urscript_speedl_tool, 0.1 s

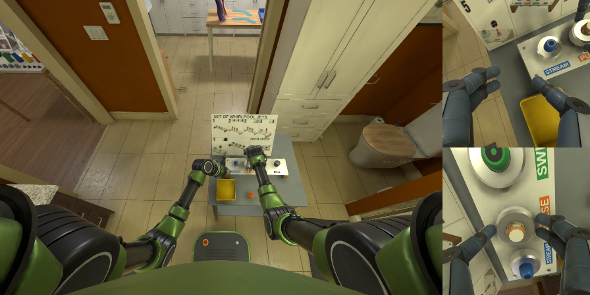R 178 925 468, 0 100 -5, -14 -5 -99, 57, tips 0 -38 145, 12 36 146, -12 36 147. L 1 853 416, 10 80 58, 87 21 -44, 45, tips 0 32 145, 12 -31 146, -12 -31 146. Base. Camera 1005, 0 84 54, 100 0 0

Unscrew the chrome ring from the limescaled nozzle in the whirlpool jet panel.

speedl(in_tool([0.000, 0.000, 0.000, -0.01, -0.04, 0.04]), a=5) # right
rq_move(123) # right
set_thumb([0.000, 0.000, 0.000]) # right
set_index([0.000, 0.000, 0.000]) # right
set_middle([0.000, 0.000, 0.000]) # right
speedl(in_tool([0.000, 0.000, 0.000, 0.00, 0.00, 0.00]), a=5) # left
rq_move(163) # left
set_thumb([0.000, 0.000, 0.000]) # left
set_index([0.000, 0.000, 0.000]) # left
set_middle([0.000, 0.000, 0.000]) # left
set_base([0.000, 0.000, 0.00])
